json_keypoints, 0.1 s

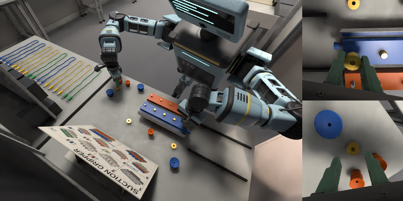R 485 -326 68, 0 -1 -100, -30 -95 1, 41. L 459 164 130, -1 0 -100, -4 -100 0, 26. Base. Camera 807 221 729, -45 -36 -82, -66 75 3
{"right": {"points": [484.7, -324.9, 188.2, 494.5, -297.0, 68.0, 476.0, -355.1, 68.5]}, "left": {"points": [460.1, 163.8, 250.4, 458.5, 141.0, 130.3, 460.3, 187.2, 130.4]}, "base": [0.0, 0.0, 0.000]}

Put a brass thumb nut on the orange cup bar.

{"right": {"points": [484.7, -325.0, 162.8, 494.3, -297.1, 42.6, 475.8, -355.1, 43.1]}, "left": {"points": [458.7, 165.1, 245.7, 456.8, 146.5, 125.8, 458.2, 182.6, 125.6]}}
